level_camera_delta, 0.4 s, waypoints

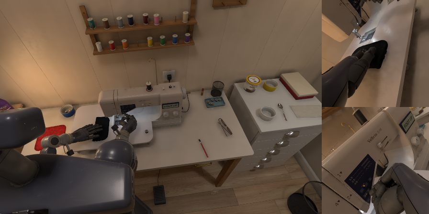R -241 835 638, -46 24 85, 88 0 48, 0, tips 21 44 80, 18 47 124, 6 43 74, -10 40 66, -22 38 60. L -471 955 536, 8 98 16, -68 17 -71, 30, tips 56 -104 74, 27 -144 97, 4 -154 101, -18 -145 98, -40 -123 85. Base. Camera 1749, -3 77 64, 100 4 0

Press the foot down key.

R500500500499500500500t500500500i500501500m500500500r500500500l500500500 L510503500498500501497t500500500i500501502m500505506r500500500l500500500 B500500500
